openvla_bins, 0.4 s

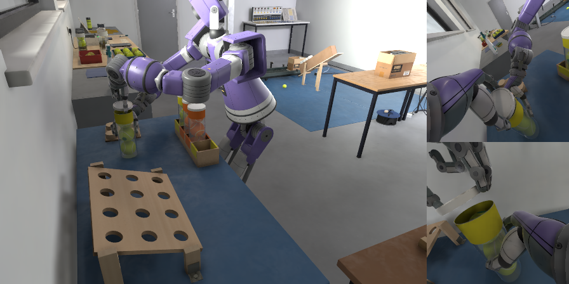R -379 -46 1282, 18 88 -43, -98 10 -20, 67, tips 15 6 125, 24 88 126, 6 88 126, -10 43 56. L -371 -155 1213, -6 83 56, 43 53 -73, 74, tips 15 -2 125, 24 -90 125, 6 -91 125, -10 -42 56. Base. Camera 668, 0 -89 -46

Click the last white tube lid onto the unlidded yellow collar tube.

128 128 128 128 128 128 140 128 128 128 128 128 128 128 128 128 128 128 128 129 139 132 145 124 135 158 128 128 128 128 128 128 128 128 128 128 128 128 128 128 128
